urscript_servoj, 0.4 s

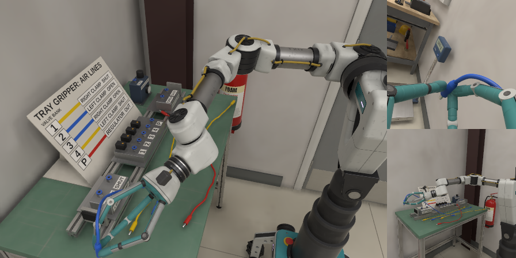R joints 100 -12 -97 72 -145 24 -21, 583 502 210, 46 84 -28, 87 -49 -3, 6, tips 0 -14 198, 2 6 196, -5 5 197. Torso joints 312. Camera 330 738 740, 21 -76 -62, -96 -27 1
servoj([1.7454, -0.2158, -1.6921, 1.2636, -2.5262, 0.4266, -0.3605])
rq_move(247)
set_thumb([0.000, -0.014, 0.198])
set_index([0.002, 0.006, 0.196])
set_middle([-0.005, 0.005, 0.197])
set_torso([0.312])

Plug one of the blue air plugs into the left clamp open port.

servoj([1.7464, -0.2160, -1.6928, 1.2636, -2.5245, 0.4265, -0.3615])
rq_move(233)
set_thumb([0.000, 0.008, 0.191])
set_index([-0.013, -0.008, 0.187])
set_middle([0.015, -0.009, 0.186])
